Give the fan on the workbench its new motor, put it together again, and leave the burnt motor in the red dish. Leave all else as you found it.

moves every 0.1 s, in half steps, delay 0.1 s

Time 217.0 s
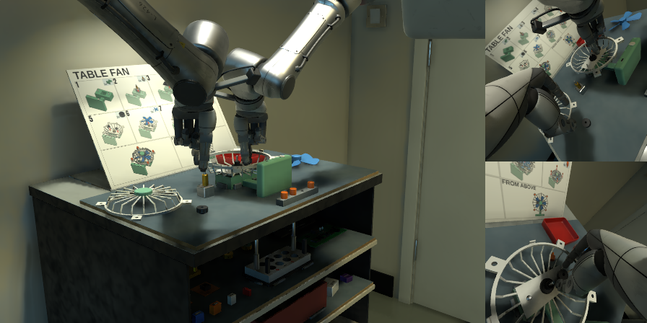C514 R504571537499600499526501597014t515529634i517571636m507547572r489545564e569471537 L481558482500600500533500405017t515473634i516426636m507453580r489457571e439455408

R504498498501504498500m500500505r500499504
R503498500m500500502r500499505
Rt500501500i499498500m499500505r500500505
Rt501504501i500495500
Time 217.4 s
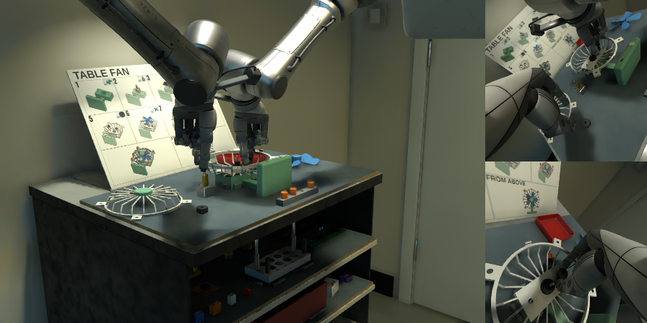C514 R504571537500600500531500595014t515529634i517572636m507547576r489543569e568473536 L481558482500600500533500405017t515473634i516426636m507453580r489457571e439455408

Ri500494500r500500502
Rt501504500i501494500
Rt500500499i501494500
R503498500500498500500t500505499i500496499
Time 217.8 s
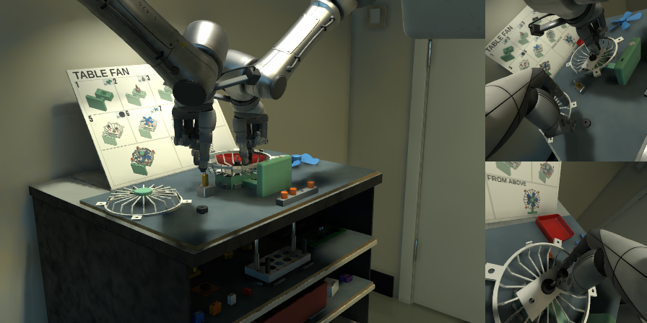C514 R504571536500600500531500595009t515532635i517567636m506547580r489543571e567473535 L481558482500600500533500405017t515473634i516426636m507453580r489457571e439455408

R503498500500490500500t501511497i501491497m500500498r500500498
R502498501500450500500t502517496i502487495m500500496r500500497e515480517
R502498501500408500500t501511497i501492497r500500497
R503498500500386500500t501509498m500500497r500500497e557460544
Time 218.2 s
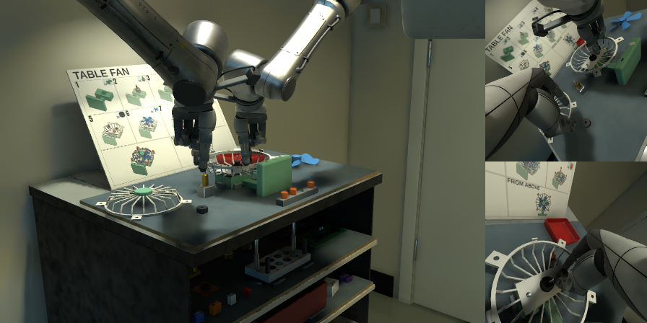C514 R503571537500600500506500600007t516533634i517565635m506547577r489544569e569471537 L481558482500600500533500405017t515473634i516426636m507453580r489457571e439455408

R504498501499380502500t501511497i501492497m500500497r500500497e564460545
R503498500498380503500t501512497i502490497m500500497r500500497
R503498500498380503500t501514496i502489496m500500497r500500497e570476537
R503496500499380502500t501516496i502487496m500500497r500501497
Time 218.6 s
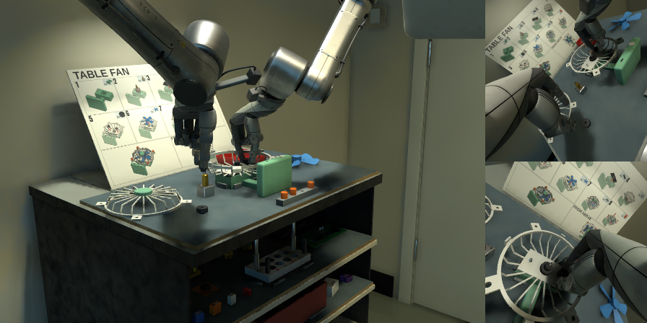C514 R503571536500600501435500576007t516533634i517565635m507547574r489544566e581463546 L481558482500600500533500405017t515473634i516426636m507453580r489457571e439455408

R503498500497388500500t502517495i502486495m500500497r500501497
R504498501497428500500t501517495m500500497r500501497
Rt501517495m500500497r500501498 L501498498
R504498501499496502500t501516495m500501498
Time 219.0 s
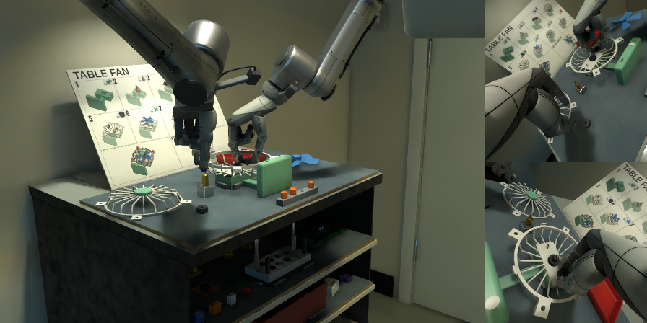C514 R503571536500600501401500511006t516534634i517565635m507547570r489545562e591460550 L481558482500600500533500405017t515473634i516426636m507453580r489457571e439455408

R504498501499500502500t501516495m500501498r500502499
Rt501514496i502486496
Rt501511497i502489497
Rt500504499i500496499m500500501r500499500
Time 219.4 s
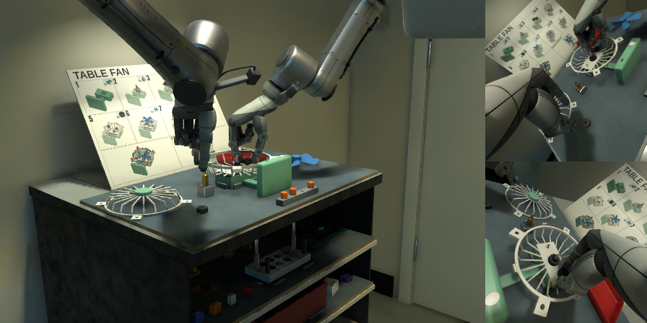C514 R504571536500600500401500511006t516535634i517566635m507548568r489547560e592461550 L481558482500600500533500405017t515473634i516426636m507453580r489457571e439455408

R502498501500508500500t500499500i500500499r500499501
R500498500500550500500e476494492
R500498500499594502500t500499500i500500499e457498484
R501494498500616500500i500501500
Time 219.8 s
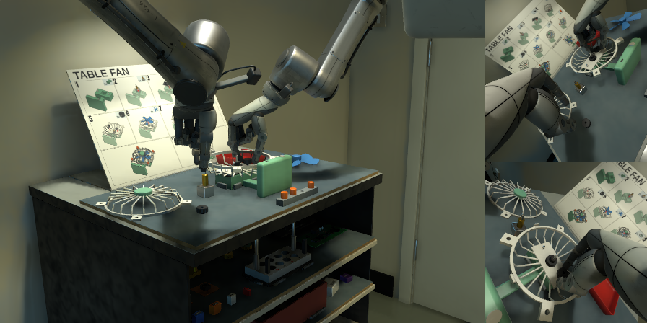C514 R503571537500600499406500535009t516532634i517567635m507548569r489546561e591461550 L481558482500600500533500405017t515473634i516426636m507453580r489457571e439455408

R502492497501620498500t500498499i500503500e432518467
R502494497502620497500t500498499i500504500e423526459
R502498497502620497500e421536452
R504502495502620497500
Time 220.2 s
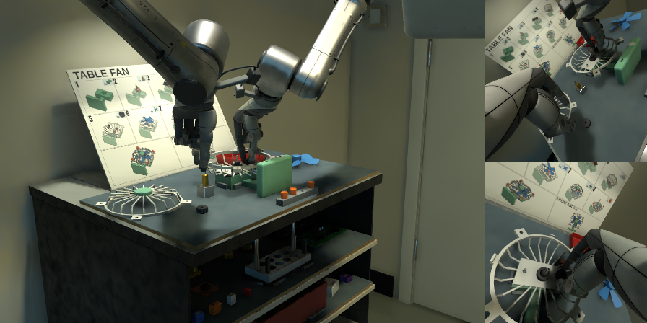C514 R504570537499600499467501594014t515529634i517570635m507548569r489546561e579464544 L481558482500600500533500405017t515473634i516426636m507453580r489457571e439455408

R504504495502612497500e435550447
R505504494502572497500t500501500
R504500495502528497500m500499505r500498504
Rm500499507r500499505
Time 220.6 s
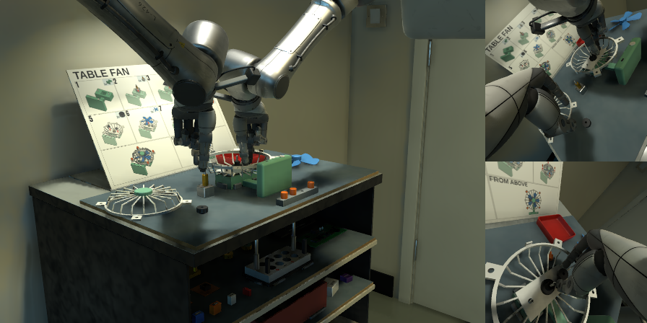C514 R504571537499600500530501595015t515529634i517571635m507548569r489546561e568472536 L481558482500600500533500405017t515473634i516426636m507453580r489457571e439455408

Ri500500501m500498505r500498507
Ri499501501m500500507r500499507
Rt501504500i500497500
Ri500494500
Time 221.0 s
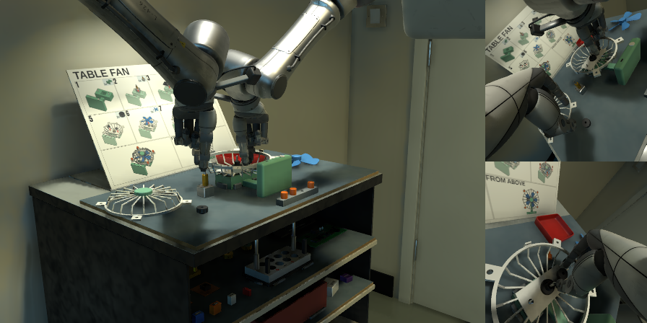C514 R504571537500600500531500595014t515530634i516573636m507546577r489543570e567472535 L481558482500600500533500405017t515473634i516426636m507453580r489457571e439455408

R501498498500498500500
Rt499498500i500495500
Ri500496500
R502498501500492500500t500505499i501493498r500500499
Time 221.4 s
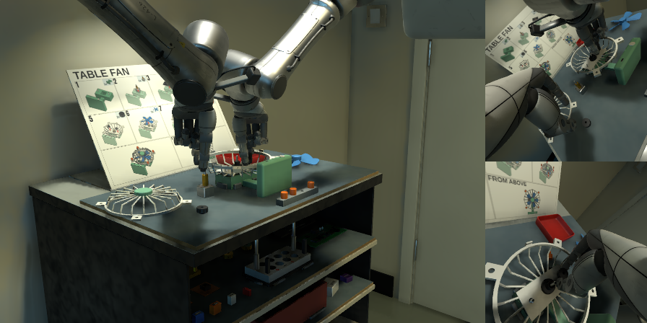C514 R504571536500600500530500595010t515531634i517567636m507547580r489543571e567472535 L481558482500600500533500405017t515473634i516426636m507453580r489457571e439455408

R502498501500450500500t501512497i502488496m500500497r500500497
R502498501500406500500t501514497i502487495e540464536
R503498500499384502500t501511497i502490496m500500496r500500497
R504498498499380502500t501513497i502490497m500500497r500500497e563460543
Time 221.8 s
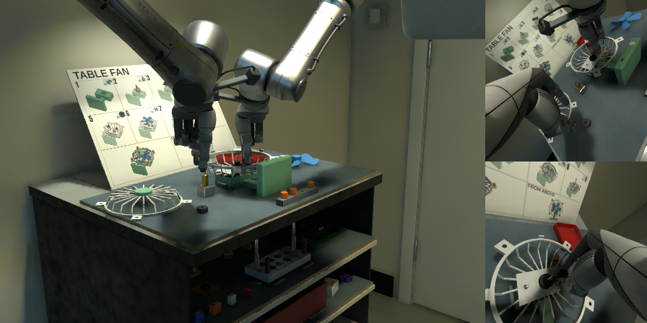C514 R503571537501600501485499599007t516532634i517564635m507547577r489543569e571468539 L481558482500600500533500405017t515473634i516426636m507453580r489457571e439455408

R504498498499380502500t501514496i502488496m500500497r500500497
R503498500499380502500t501515496m500500497r500500497e570474537
R503498500496380502500t501514496i502487495m500500497r500501497
R504498501496388502500t501514496m500500497r500501497
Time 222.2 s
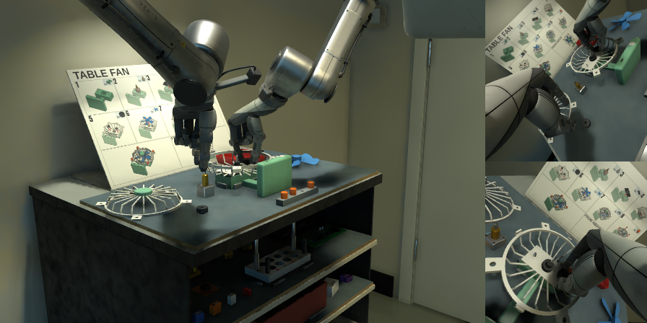C514 R503571536500600501414500551007t516533634i517564635m507548573r489543565e584461547 L481558482500600500533500405017t515473634i516426636m507453580r489457571e439455408

R507498501499428502500t501515496m500500497r500501497
R506498502499472502500t501514496m500500497
Rt501513496i502486495m500500497r500501498
Rt501512496m500501498
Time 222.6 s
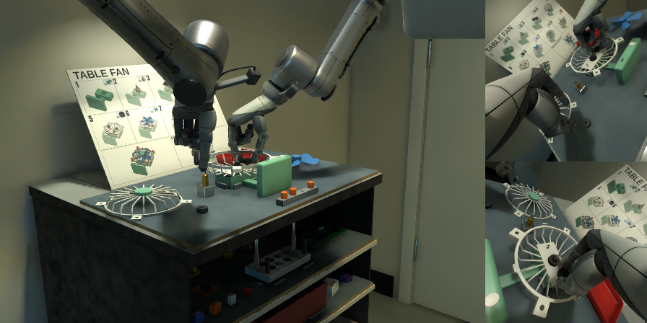C514 R503571536500600501401500510006t516534634i517565635m507548570r489545561e591461550 L481558482500600500533500405017t515473634i516426636m507453580r489457571e439455408

Rt501509497i502489496
Rt500503499i501496499m500500501r500500501
R503498502497508500500t500499500i500501500r500499501
R502498501499540502500e478492493
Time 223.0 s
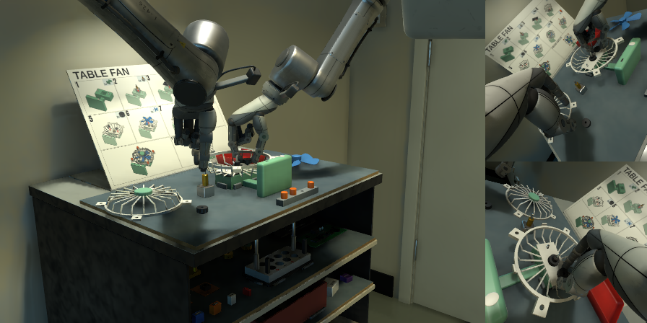C514 R503571536500600500401500511008t516533633i517566635m507548569r489545561e592461550 L481558482500600500533500405017t515473634i516426636m507453580r489457571e439455408

R502496501500574500500t500499500
R501494498500592500500t500499500i500500499
R502494497501596498500t500498500i500502500
R504498498502594497500e439516471
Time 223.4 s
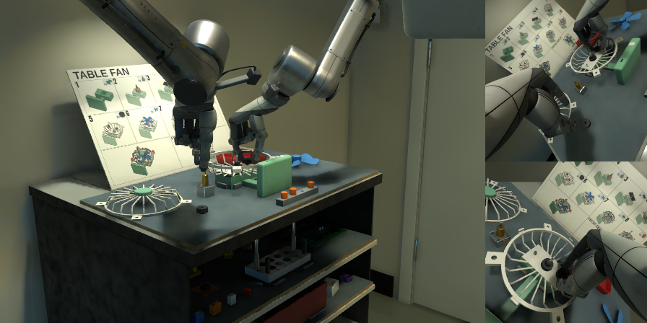C514 R503570537499600499420500560011t515530634i517567635m507548569r489545562e587460548 L481558482500600500533500405017t515473634i516426636m507453580r489457571e439455408

R504502498502588497500
R502502497504556498500i499503500m500498503r500499504
Rm500498505r500499506
R504498498501504498500m499500508r500499506
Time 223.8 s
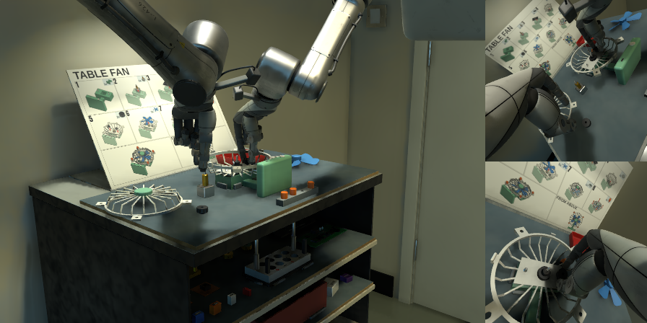C514 R504571537499600500459500591013t515529634i517570635m507547571r489544564e578464544 L481558482500600500533500405017t515473634i516426636m507453580r489457571e439455408

R504498498m499501506r500500505
Rm500501505r500500504
hold
Rm500500502
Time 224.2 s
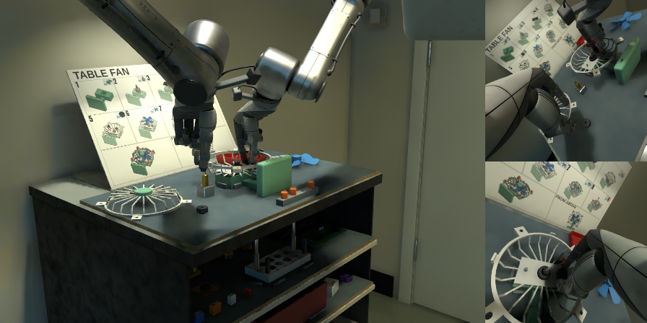C514 R504571537500600500460500591014t515529634i516572635m507547579r489543570e577464543 L481558482500600500533500405017t515473634i516426636m507453580r489457571e439455408

R500498500
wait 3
Rt500502500i500498500
Rt500503500i500496500
hold
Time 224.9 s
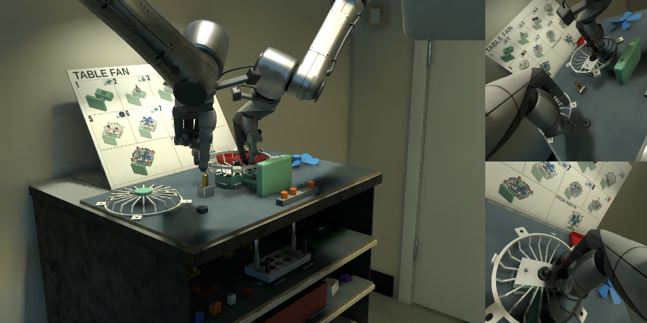C514 R503570537500600500460500591013t515530634i516571635m507547580r489543571e577464543 L481558482500600500533500405017t515473634i516426636m507453580r489457571e439455408

R501498498500498500500t500498500i500496500
Ri500496500
R503498500502492501500i501496500
R503498500500460503500i500499500e517490511
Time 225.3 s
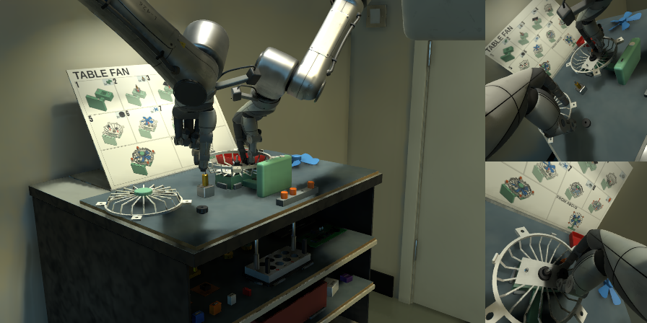C514 R503570537500600500459500591011t515530634i517568635m507547580r489543571e577464543 L481558482500600500533500405017t515473634i516426636m507453580r489457571e439455408

R503498500499428502500t500505499i500496498
R503498500500410500500t501510498i501491497m500500497r500500497e549482525
R503498500499406502500t501513497i502488496
R503496500497406500500t501511498m500500496r500500497
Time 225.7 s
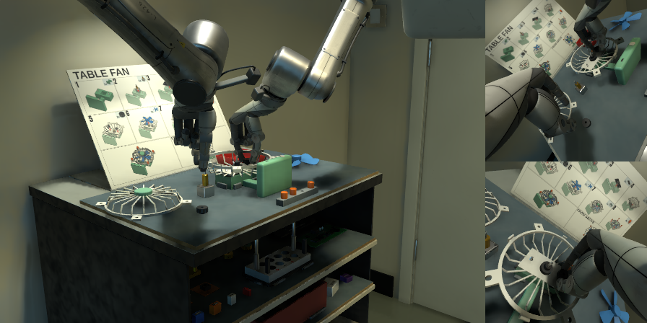C514 R503571536500600501424499565008t515531633i517565635m507547579r489543570e583461547 L481558482500600500533500405017t515473634i516426636m507453580r489457571e439455408

R504496498497412500500t501511498m500500497r500500497
R504492501499444502500t501510498m500500497r500500497
R504488501t501510497m500500497r500500497
R503490500497496500500t500510497m500500497r500501497
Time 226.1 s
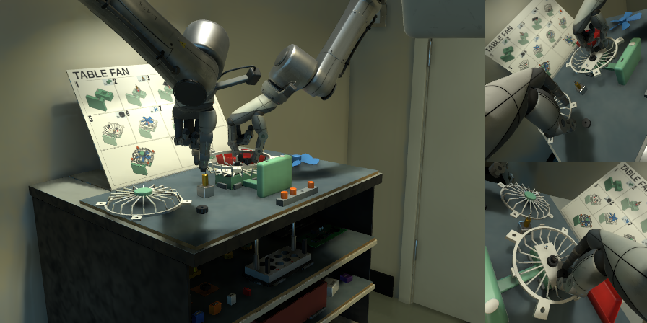C514 R503570536500600501401500512007t516532634i517564635m507547575r489543566e591460550 L481558482500600500533500405017t515473634i516426636m507453580r489457571e439455408

Rt500510497m500500497r500501497
Rt500510498m500500497r500501497
Rt500510498m500500497r500501498
R503496500t500510497m500500497 L503498502t500501500i500499500
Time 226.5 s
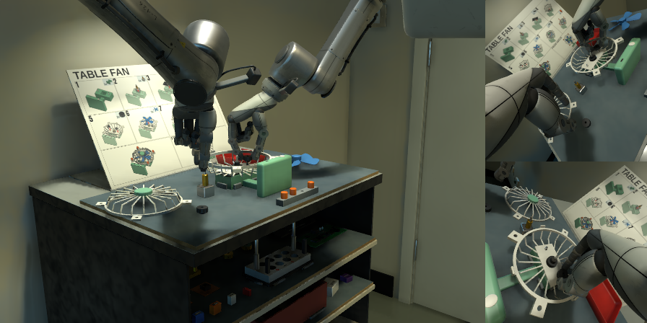C514 R503569536500600499401500510007t516532634i517564635m507547571r489544562e592460550 L481558482500600500533500405017t515473634i516426636m507453580r489457571e439455408

R504478498t501511497m500501498r500502499 L508494509500504500500
R504460498t501511497e494460501 L515490519500508500500e506488522
R512450501502504501500t500510497m500501499e500452503 L519490527500512500500e509488535
R525452507500506500500t500510497 L523494536500516500500e511492541
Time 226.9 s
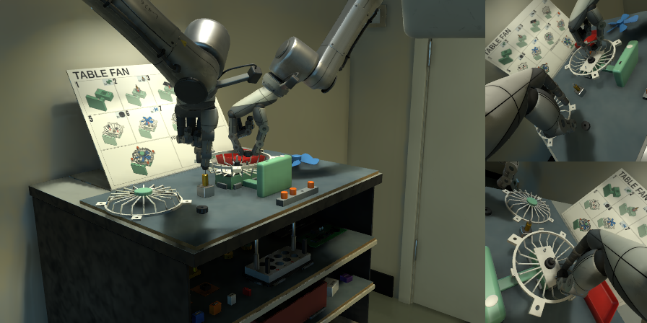C514 R503565536500600499401500511008t516532634i517564635m507548568r489546561e592455551 L483557484500600500530500405018t515474634i516425636m507453580r489457571e439454410

R553468516500508500500t500510497 L534496551500518500500e517496553
R577486524500512500500t500511497 L543498566500520500500e523502566
R602498531498516499500t500511497 L545498570500520500500e526500571
R614500535498516499500t500510497 L543496566502520501500e528496565
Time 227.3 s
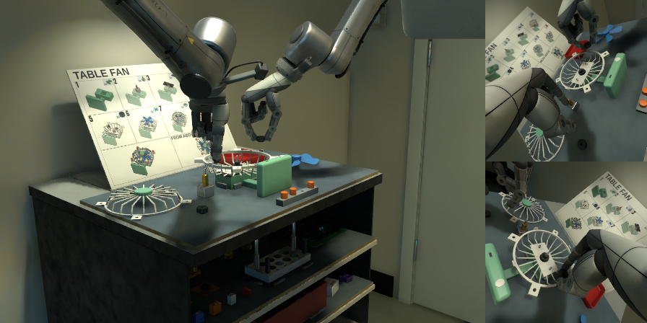C514 R513558539499600500401499517008t516532634i517564635m507549568r489547560e601448553 L489557495500600500517500401019t515474634i516425636m507453580r489457571e443453421

R616502534500516500500t500510497 L534496551502518501500e524498551
R608514528501516498500t500510497 L525500537500516500500
R578544520501516498500t500511498 L518504526501512498500
R544574511500514500500t500511498e527570498 L513510520501508498500
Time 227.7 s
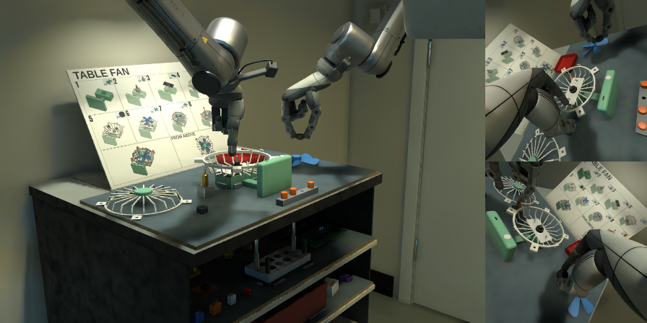C514 R537559547499600500404499529008t516532633i517564635m507549568r489547560e624449556 L497557507500600499504499400019t515474634i516425636m507453580r489457571e448452432

R519582505498508499500t500511497
R504572501500504500500t501511497 L502502501500502500500
R501554496t501511497
R501534496t500510497
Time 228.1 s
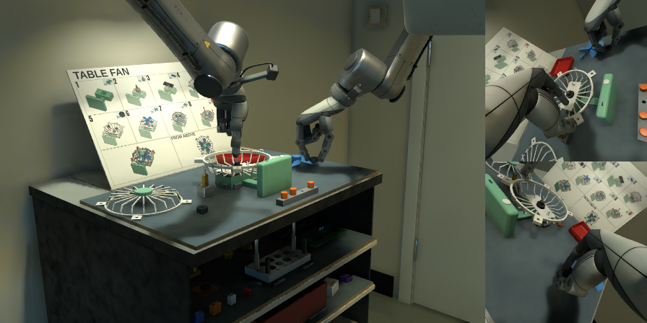C514 R543575549500600499407500536008t516532634i517564635m507549568r489547560e628463555 L498559510500600499500499400019t515474634i516425636m507453580r489457571e450453434

R502514497t500510497
R500502497t501511497
Rt501511497
Rt501511497
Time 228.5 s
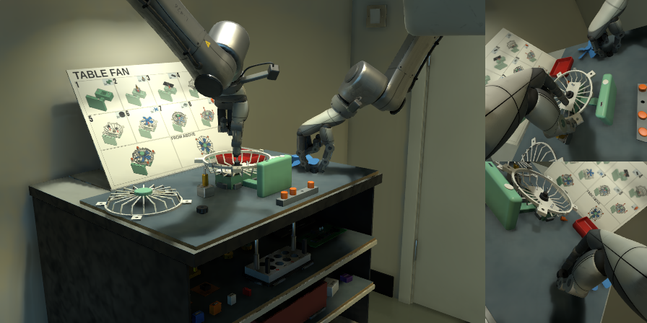C514 R544580549499600500407499536008t516532634i517564635m507549568r489547560e628468554 L498558509500600500499500400019t515474634i516425636m507453580r489457571e450453434

Rt500511497i501490497
Rt500511497
Rt501511497
R501498496t501510497 L499498494
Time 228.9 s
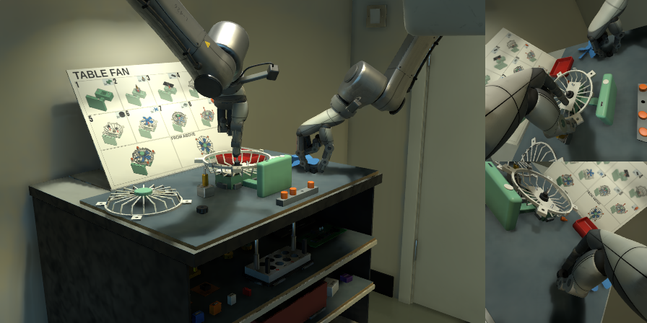C514 R543580549499600500407499536008t516532634i517564635m507549568r489547560e628468554 L498558510500600499500499400019t515474634i516425636m507453580r489457571e450453434

Rt501510497
Rt501510497
Rt501510497
Rt501510497
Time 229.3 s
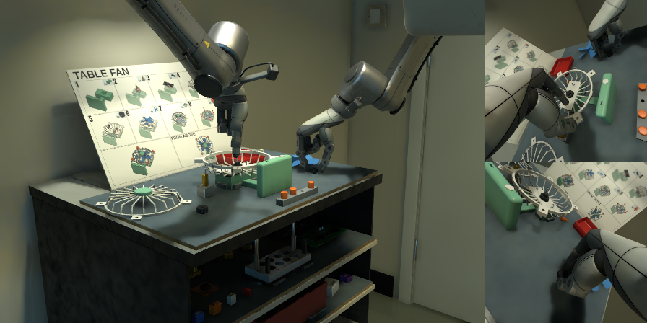C514 R543580548499600500407499536008t516532633i517564635m507549568r489547560e628468554 L498558509500600500500500400019t515474634i516425636m507453580r489457571e450453434

Rt500505499i501495499 L500506497
Rt500500501i500499500 L500520497
Rt500499500i500501500 L500530497
L500534497503500500500
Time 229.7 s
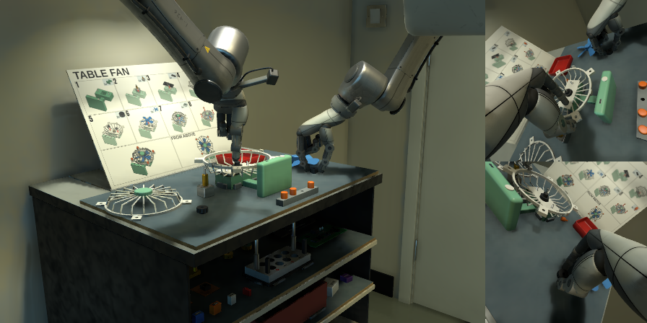C514 R543580548499600500407499536009t515531634i517565635m507549568r489547560e628468554 L498561509500600499499499400019t515474634i516425636m507453580r489457571e450455434

R500488497t500499499 L498532496
R500466497i500501500 L500528497
R501440498t499496500i499504500e491442508 L500518497
R500416500501500498500e491420508
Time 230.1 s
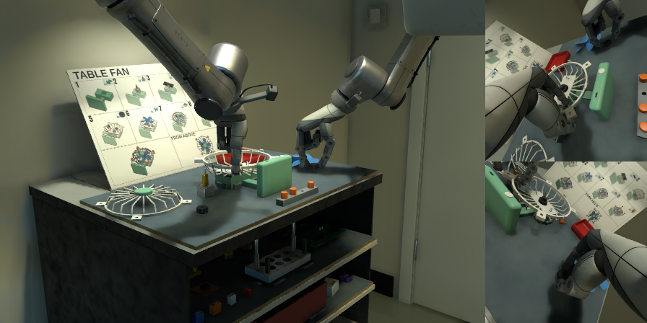C514 R543576548499600500407499536011t515530633i517566635m507549568r489547560e629466554 L498568509500600500500500400019t515474634i516425636m507453580r489457571e450463433

R498412499i500506500m500500502r500498503e499418504
R500424497t500500501i500504500m500499508r500497507e499432502 Le500500500
R501450496i500503500m500499505r500497507 Le504496508
Rm500497505r500499506
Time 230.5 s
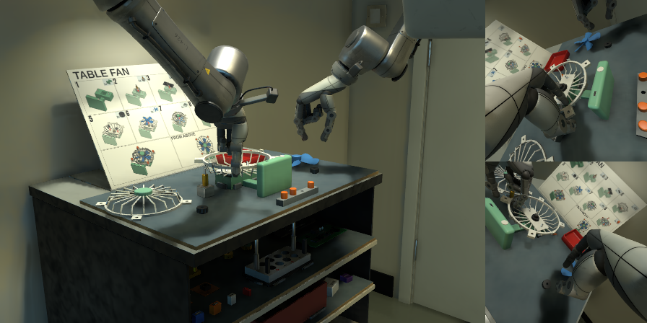C514 R543561548499600500407499536017t515527634i517572635m507548570r489545564e629450555 L498569509500600500500500400019t515474634i516425636m507453580r489457571e450464432

Ri500501500m500499504r500500504
R500498500m500499504r500500503
hold
Rm499500502 Lt501497500i500504500
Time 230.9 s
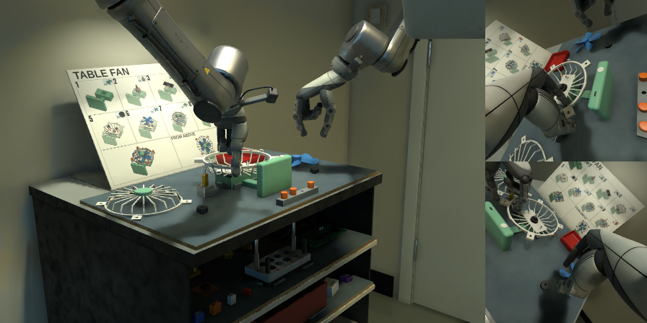C514 R543558549500600500407500536016t515527634i516574635m507546577r489543570e629447555 L498569509500600500500500400019t515474634i516425636m507453580r489457571e450463433

R501498496m499501502 Lt501495500i500506500
Li500506500
R500498497m500501502 L501498498500498500500t501496501i500506500
Li500506500
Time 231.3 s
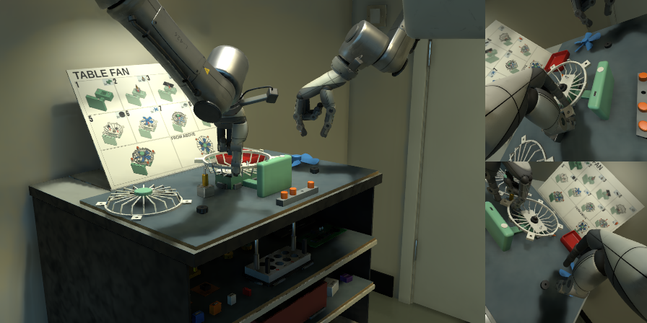C514 R544558548500600500407500536017t515528634i517575635m506546579r489543571e629447555 L498569509500600500500500400011t515469634i517430636m507453580r489457571e450463433

L500498497500500500500t501496500i501506500
Li501505499
Lt501488496i502511496m500500498r500500498
Lt502481494i503518493m500500496r500500497
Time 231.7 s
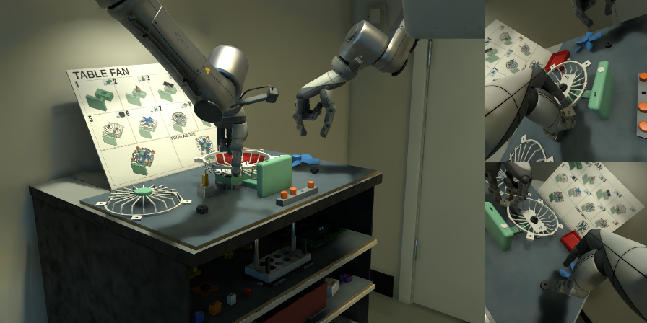C514 R543558549500600500407500536017t515528634i517575635m507547580r489543571e629447555 L498569509500600500500500400009t515468635i517434636m507453580r489457571e450463433

Lt502479493i503520492r500500497
L501490498t502479493i503520492m500500497r500500497
L501476498t502479493m500500497r500500497
L501464498t502479493m500500497r500500497
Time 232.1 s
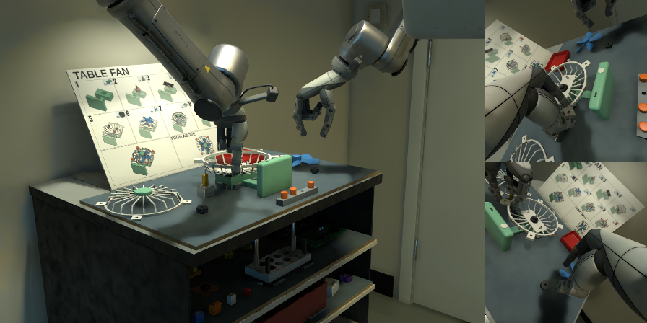C514 R543558549500600500407500536017t515528634i517575635m507547580r489543571e629447555 L498567509500600500500500400007t516467634i517434635m507453576r489456567e450462433

L500460497t502480494m500500497r500499497
L500460497t502480494m500500497r500499497
L498458496t502480493m500500497r500499497
L488460483t502480493m500500497e491458488
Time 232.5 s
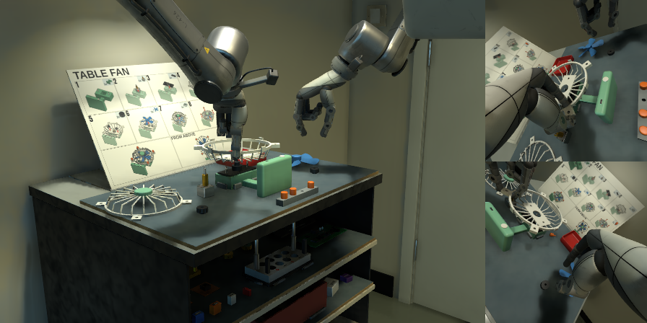C514 R543558548500600500407500536017t515528634i517575635m507547580r489543571e629447555 L498559509500600500500500400007t516467634i517434635m507453572r489456563e449456433

L465464463t502480493m500499497r500499498
L445474440t502480494
L427488418t502480494m500499498r500498499
L418498406t502480494e462490392
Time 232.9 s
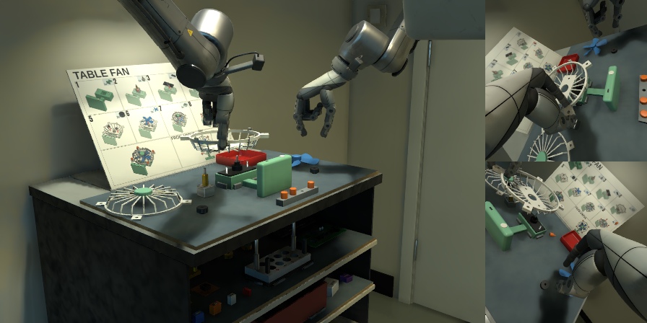C514 R544558549500600500407500536017t515528634i517575635m507547580r489543571e629447555 L489553500500600501500501400007t516467634i517434635m507452568r489454561e445448424

L415500404t502480494e470488391
L417500405t502480494
L415500407t502480493
L415498407t502480493
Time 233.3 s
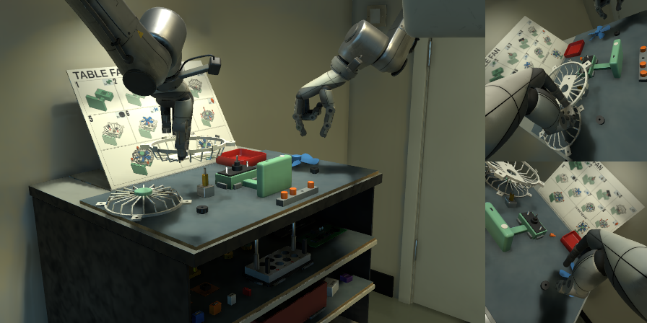C514 R543558548500600500407500536017t515528634i517575635m507547580r489543571e629447555 L473553483500600501500501400007t516467634i517434635m507452567r489453560e437446400

L415498407t502480494
L417500408t502480494
L420500410t502480494
L430500423t502480494
